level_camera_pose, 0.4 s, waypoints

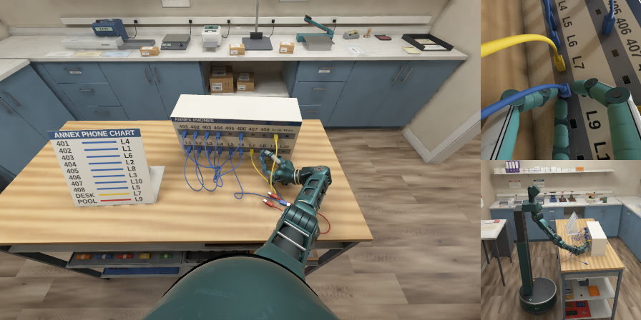R 105 611 534, -64 2 77, 54 -70 47, 20, tips 0 -14 152, 22 13 152, -14 8 152. Base. Head 0 50. Camera 669, 0 77 64, 100 0 0
R526653384436502577554430547020t500500500i500500500m500500500 B500500500 E500500

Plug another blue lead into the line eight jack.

R526652381435502576553429547020 E502500
